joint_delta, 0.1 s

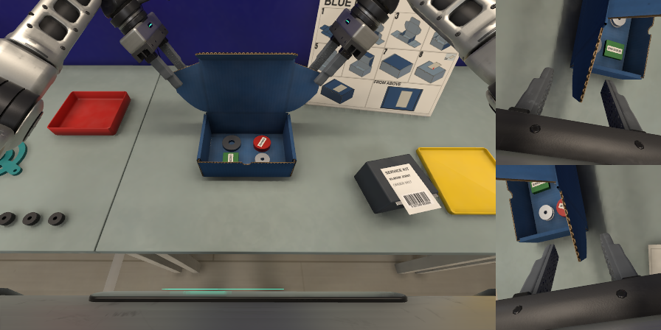R joints 76 29 -64 53 100 -94 -64, 562 -164 200, -12 51 -85, 99 0 -14, 53. L joints 70 24 -45 51 85 -101 -67, 567 166 191, -13 -51 -85, -99 1 14, 60. Torso joints 485. Base. Head 0 57. Camera 110 0 504, 54 0 -84, 0 -100 0

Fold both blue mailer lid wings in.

R489500499511494514506500 L499500500501500502501500
